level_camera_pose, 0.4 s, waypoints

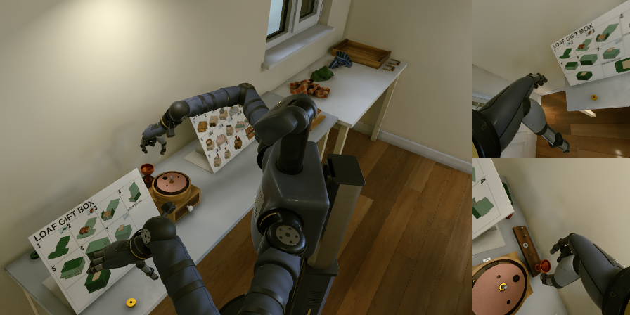R -265 905 1188, 0 100 9, -100 0 2, 31, tips 15 16 124, 15 80 125, 6 44 74, -10 40 66, -21 39 59. L -221 816 569, 0 100 0, 97 0 -23, 96, tips 15 28 114, 21 -121 114, 4 -122 115, -13 -122 112, -29 -118 91. Base. Camera 1954, 4 61 79, 100 -7 0
R434726547500600509400500502031t500500500i500500500m500500500r500500500l500500500 L445704392500600500597500477096t500500500i500500500m500500500r500500500l500500500 B500500500

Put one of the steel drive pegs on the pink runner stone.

R413724536491599515414500450013t500511500i500488500 Ll500500501
